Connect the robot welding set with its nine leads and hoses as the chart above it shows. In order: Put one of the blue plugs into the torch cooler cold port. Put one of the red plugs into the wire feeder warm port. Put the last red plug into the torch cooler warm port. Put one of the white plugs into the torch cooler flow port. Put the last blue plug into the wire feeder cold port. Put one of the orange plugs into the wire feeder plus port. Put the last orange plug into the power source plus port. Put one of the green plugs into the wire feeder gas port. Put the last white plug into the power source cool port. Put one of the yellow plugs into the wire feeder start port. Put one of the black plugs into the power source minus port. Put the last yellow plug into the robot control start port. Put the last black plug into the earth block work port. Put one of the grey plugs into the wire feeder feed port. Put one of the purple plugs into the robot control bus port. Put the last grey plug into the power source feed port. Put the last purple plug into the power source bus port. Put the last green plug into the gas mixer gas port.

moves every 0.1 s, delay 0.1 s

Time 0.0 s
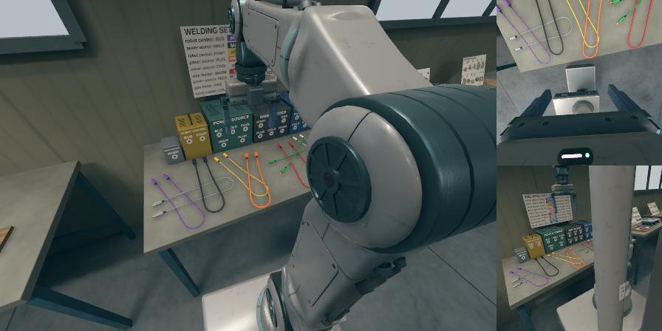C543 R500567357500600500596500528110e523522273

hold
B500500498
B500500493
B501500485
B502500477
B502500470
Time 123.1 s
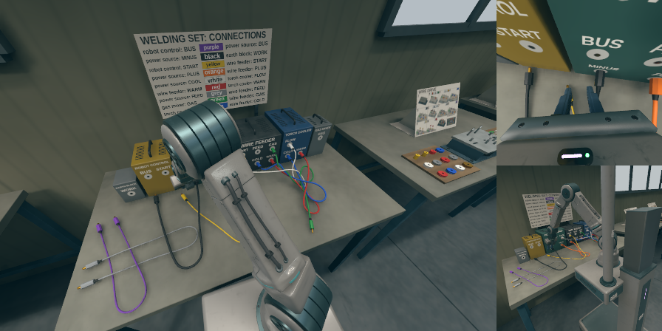C543 R428655383471586541582500558028e482541310

R491506491500493500500
R495503496500496500500
hold
hold
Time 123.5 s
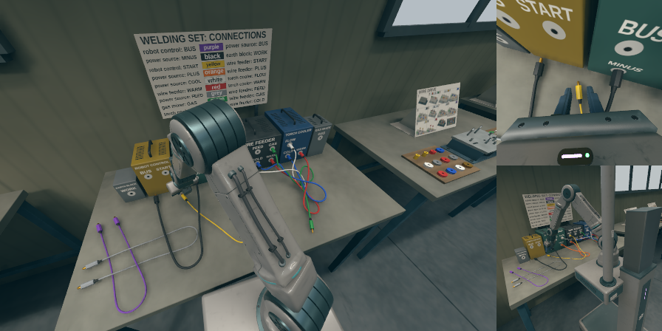C543 R425658380467586539576500565028e482541312

R500510499500499500500
R500519499
R500523499500499500500
R500520500
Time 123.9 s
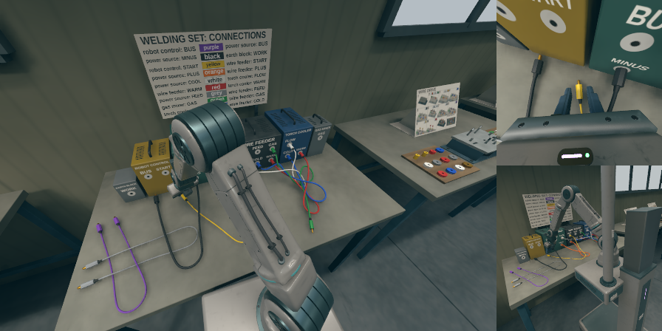C543 R425661380467586538575500566028e481543314

R500518500
R500516500
R500510500
hold
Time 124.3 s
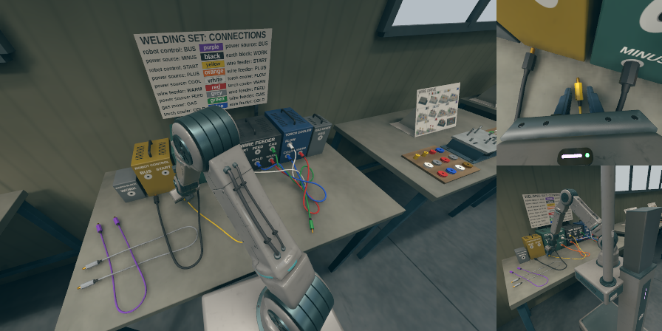C543 R425669380467586538575500566028e479547318

hold
R500500500500500500471
hold
hold
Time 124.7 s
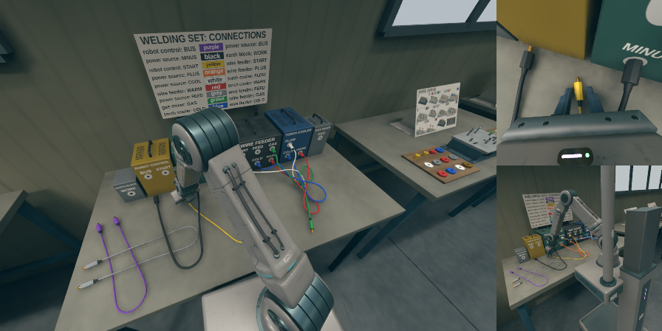C543 R425670380467586538575500566027e479548319

hold
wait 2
R496487499500504500500
R491472497500509500500
R485458494500514500500
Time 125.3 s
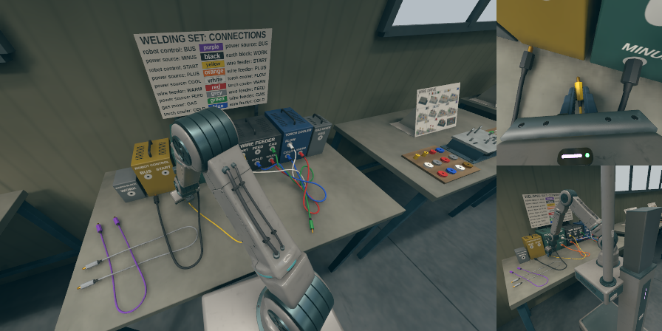C543 R424669379467586539576500565014e478547317

R482453494500517500500
R480452495500519500500e476496443
R481455496501518500500
R485467501501514500500
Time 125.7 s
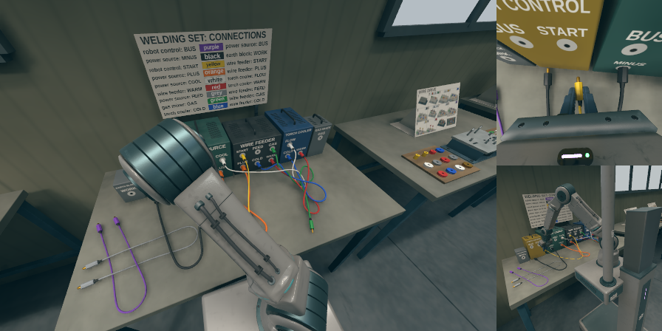C543 R417651378476586545589500546014e469543296

R489480505501509500500
R494492506
hold
hold
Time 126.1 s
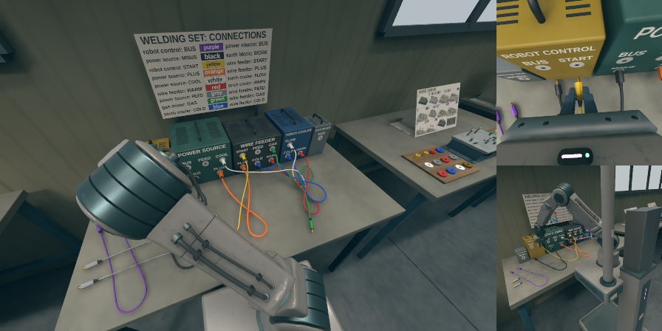C543 R412641378483586549594500533014e464545287

hold
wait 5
R500499501
R498499507
R495500513
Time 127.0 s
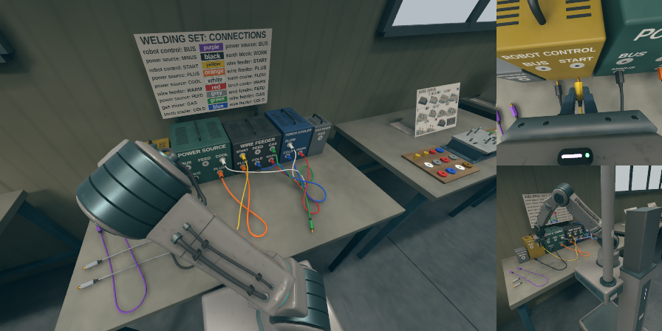C543 R412641379483586549594500533014e464545287

R494500515
R495500513
R496499511
R496500511
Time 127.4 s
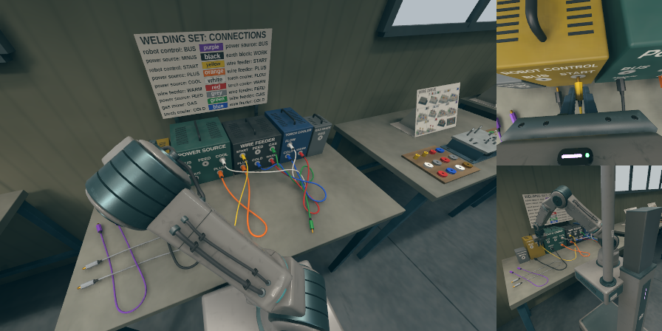C543 R410641385483586549594500533014e463547291

R496499513
R495499513
R495499513
hold
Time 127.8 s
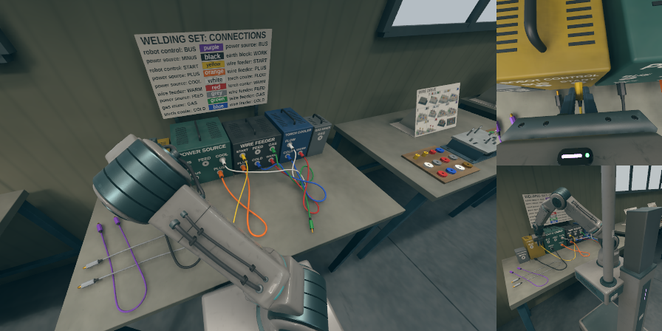C543 R409641388484587547594500533014e461549295

hold
R499499503
R500499498
R501499498
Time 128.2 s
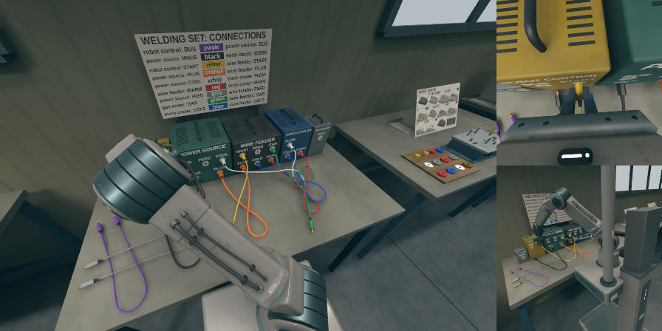C543 R409641387483586548594500533014e462549294

R501499498
hold
R501499498
R501499498500500500515
hold
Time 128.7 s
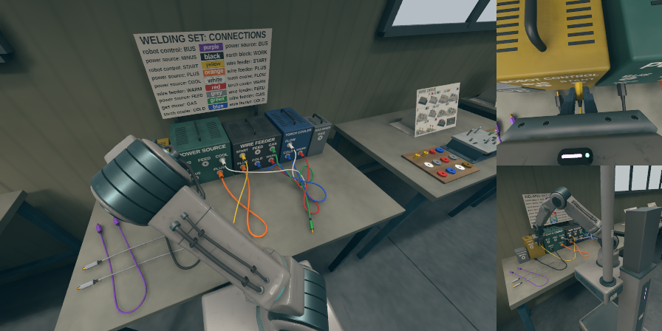C543 R409641387483586549594500534014e462548293

hold
hold
R500499499
R501490495
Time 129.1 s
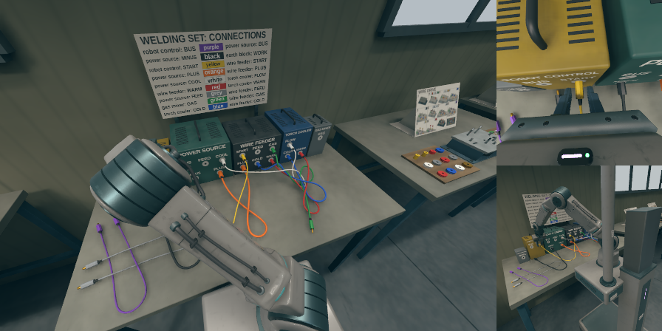C543 R409641386483586549594500534029e462548293

R499483488500499500506
R488487479500496500500
R476500474499494500500
R471520479499493499500
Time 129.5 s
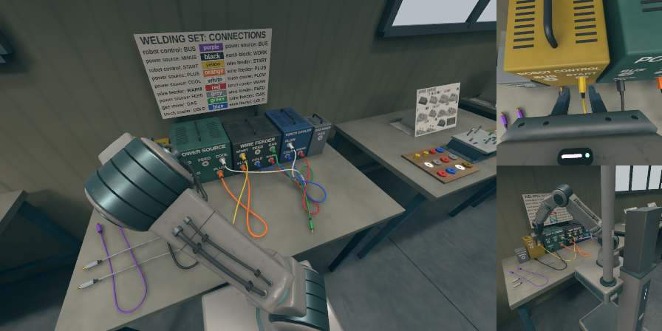C543 R407636382481586548593500536035e464545289

R474534488499494499500
R480542496500496500500
R485540500500497501500
R491531501
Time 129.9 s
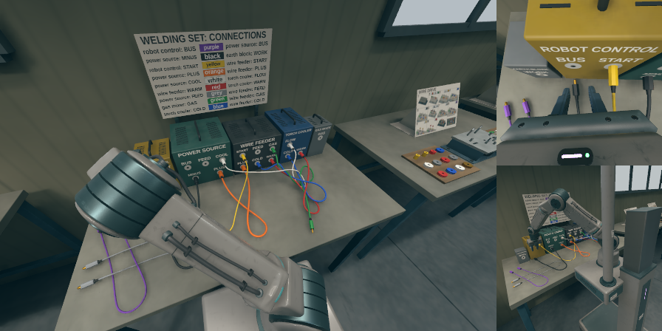C543 R397648376478586546590500543035e458551290

R494520501500498500500
R497510500
hold
hold
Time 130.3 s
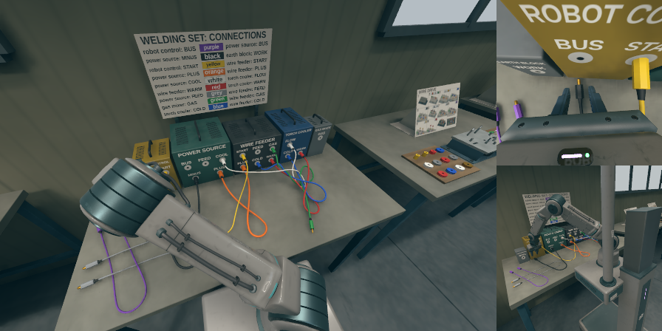C543 R394657376477586545589500546035e454557293

hold
R500509500
R500519501
R500523501
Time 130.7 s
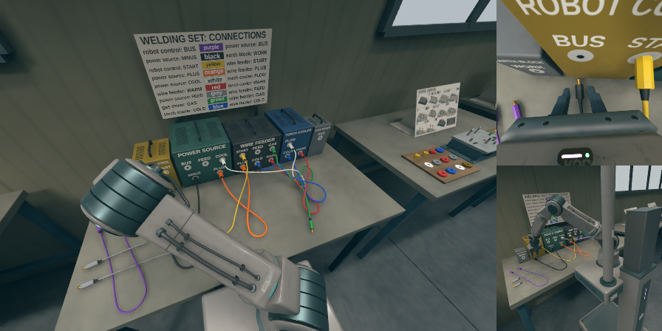C543 R394660376477586545589500546035e453557294

R500521500
R501518500
R501516500
R500509500
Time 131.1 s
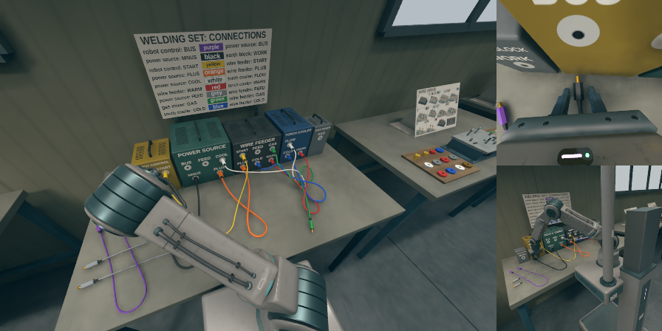C543 R394668376477586545589500546035e450562296

hold
R500500500
R500500500500500500465
hold
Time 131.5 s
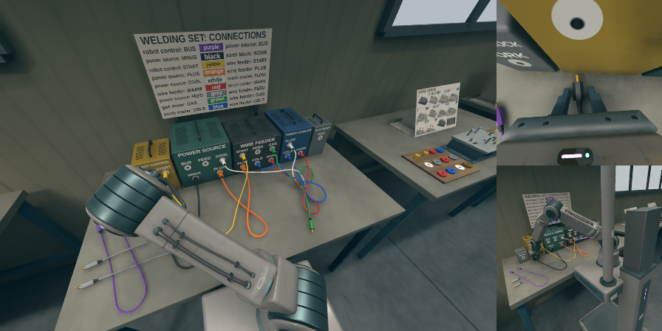C543 R394670376477586545589500546035e450563296

hold
hold
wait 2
R500491492500501500500
R498482484500502500500
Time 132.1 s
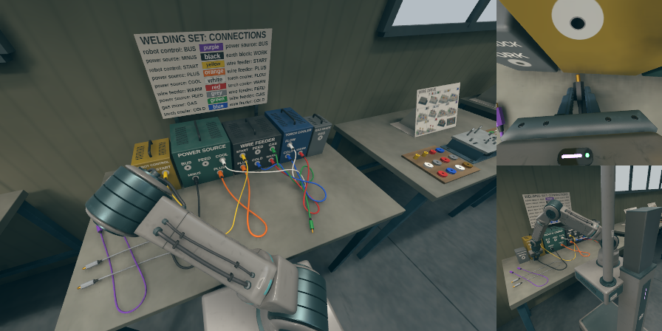C543 R394670376477586545589500545020e450563296

R486472479500503500500
R473470480500505500500
R462481479500507500500
R459496479500508500500
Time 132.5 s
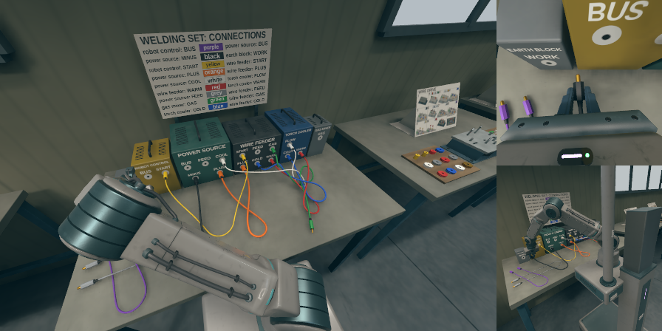C543 R386659368479586546591500541020e449560287

R466504487500506500500
R478505498500504500500
R490502503
hold
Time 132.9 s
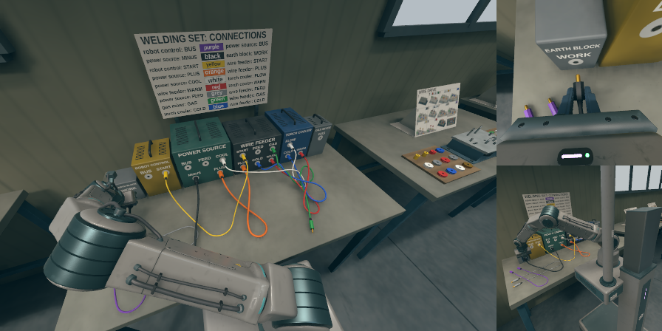C543 R374660364483586548594500533020e442570281

hold
hold
R498499506
R496499512
R496500514
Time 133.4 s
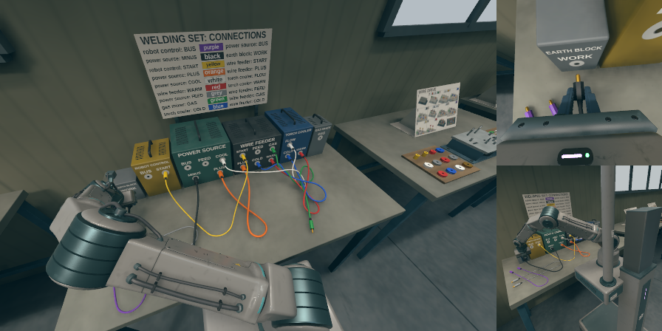C543 R373660365483586548594500533020e441571282

R497500512
R496499510
R496499511e497509506
R496500511e497509506
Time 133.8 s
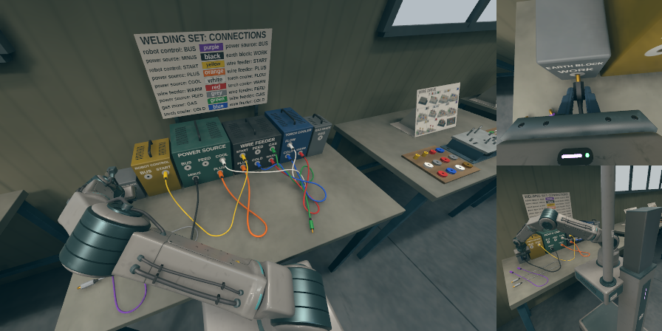C543 R372660370483586548594500533020e440574286

R496499512
R496499513
R495499514
R496499512
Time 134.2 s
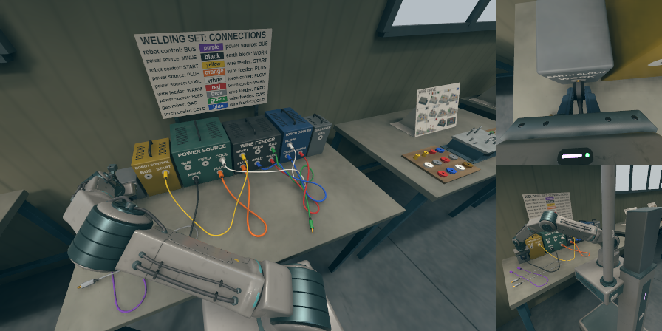C543 R370660373484587547594500533020e439577289

hold
R497499510
hold
R497499509
R499499504
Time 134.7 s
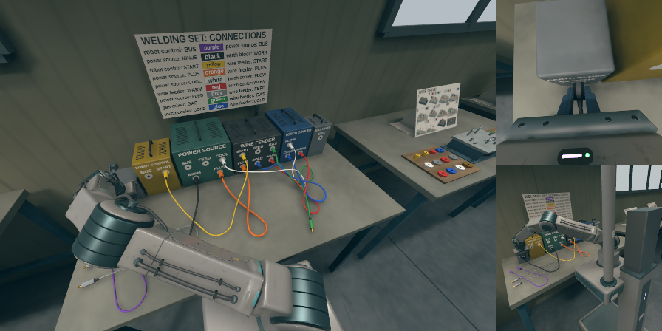C543 R370660374484587546594500533020e439578291

R501499499
R502499498
R502499498
hold
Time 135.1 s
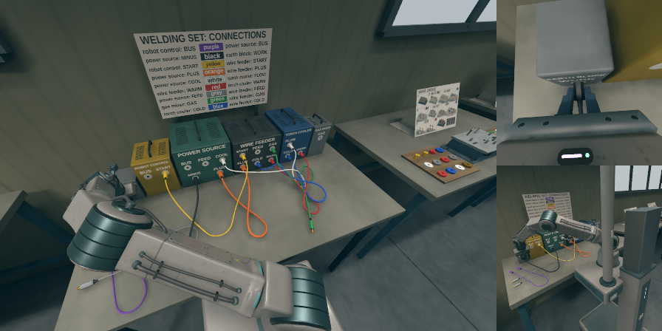C543 R370660373483586547594500534020e440576288

R501498499
hold
R501498498
R501499498500501500514
hold
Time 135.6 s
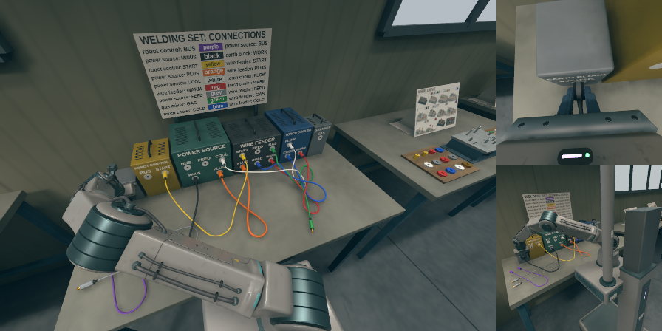C543 R370660373483586548594500533020e440576288

R501499499500500500500
hold
R501498500
R502489494500499500500
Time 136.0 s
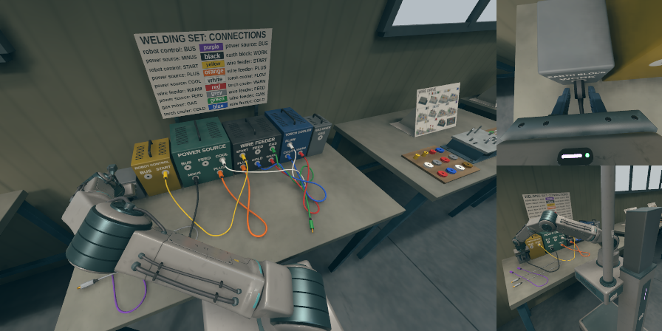C543 R370660372483586547594500533034e439576288

R503480488500496500494
R502480481500490500500
R499487477500484500500
R497493476500482500500
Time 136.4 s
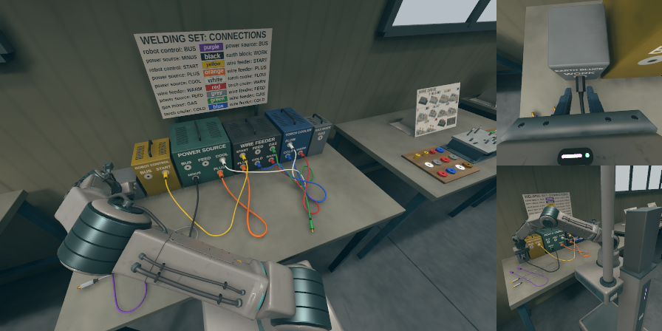C543 R371654368480586546592500539028e442570285

R496495477500481500500
R496497477500481500500
R496498477500480500500
R496498477500480500500
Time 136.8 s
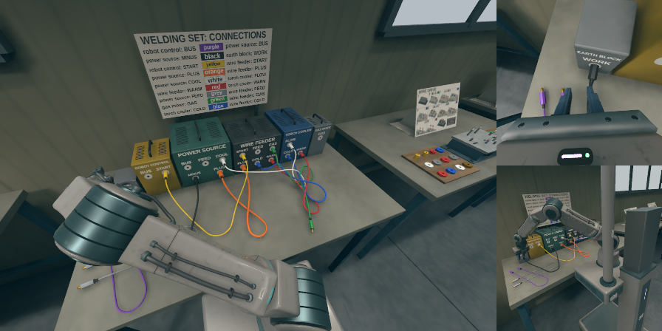C543 R369652358468586540578500563028e449560285

R497499477500481500500
R497500477500481500500
R497501477500481500500
R497501477499481500500
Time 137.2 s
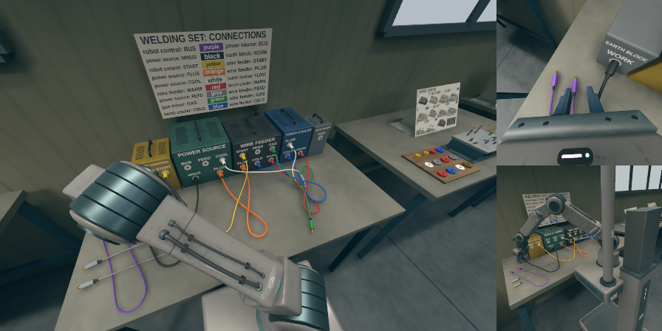C543 R368652348459586530558499582028e455554290

R497502476499481500500
R497502476500480500500
R497503476500480500500
R498503476500481500500
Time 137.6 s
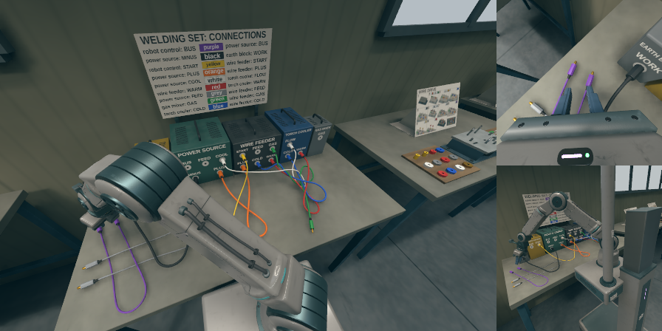C543 R366652338452586517533500594028e460551297

R498503477499481500500
R498503476499481500500
R498504477500480500500
R498505476500480500500
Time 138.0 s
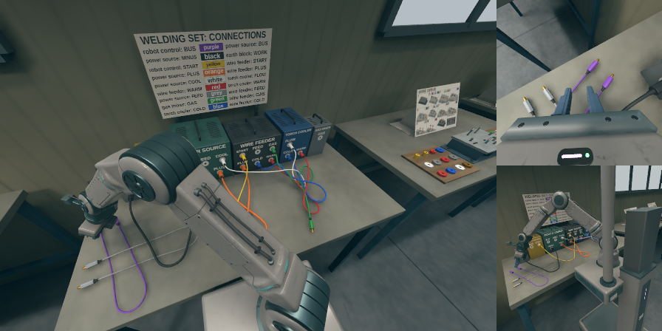C543 R365654329450586503506500600028e463551305

R498504476500481500500
R498504477499481500500
R498503477500481500500
R499504478500482500500
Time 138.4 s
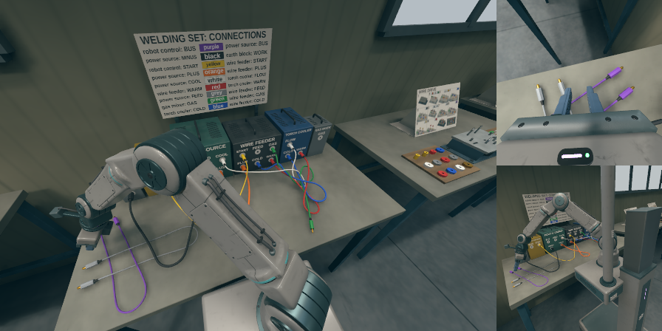C543 R364656319451587489478500597028e464554311

R499503479500483500500
R500503484499486500500
R500502489499491500500
R500501494500496500500
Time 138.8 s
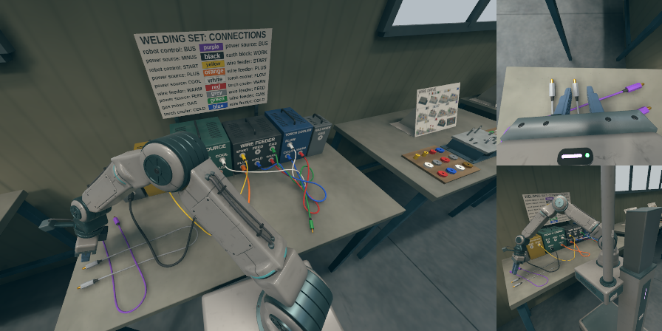C543 R364657310455587478455500589028e464558316

hold
hold
R501500501
R501502500
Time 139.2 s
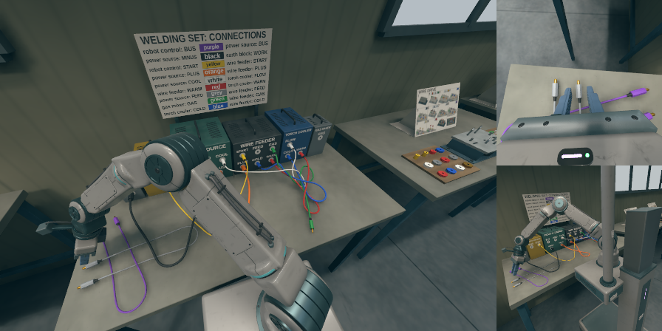C543 R364657309456587476452500588028e463558316

R500510499
R499518497500501500500
R499522498
R500521499
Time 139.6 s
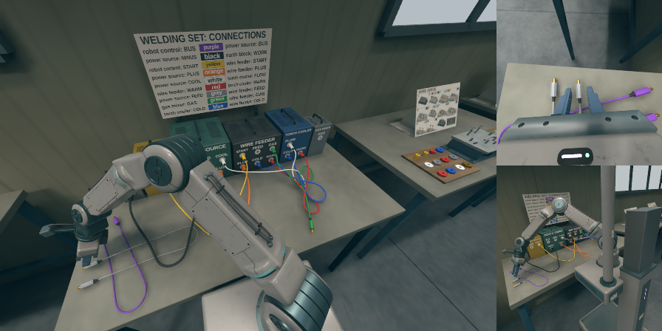C543 R364662308456587476453500588028e461561317

R501519501
R500516500
R500510500
hold
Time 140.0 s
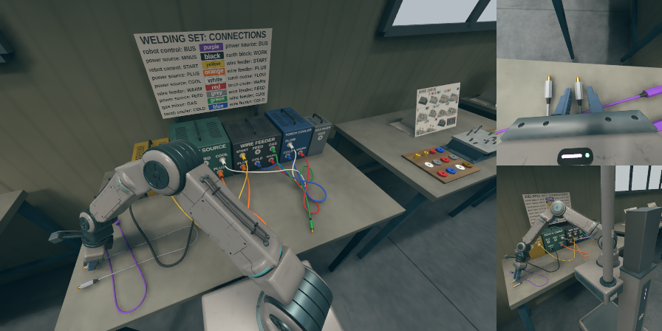C543 R364669308456587476453500588028e460564318

hold
R500499500500500500471
hold
hold
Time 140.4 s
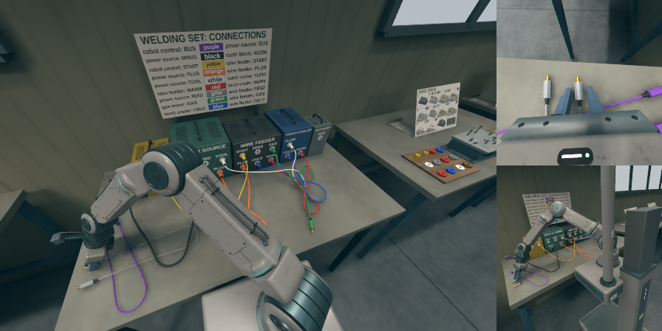C543 R364670308456587476453500588024e459565319

hold
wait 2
R507488505500502500500e508488497
R515475510500505500500e517477496
R523462515500507501500e528467494
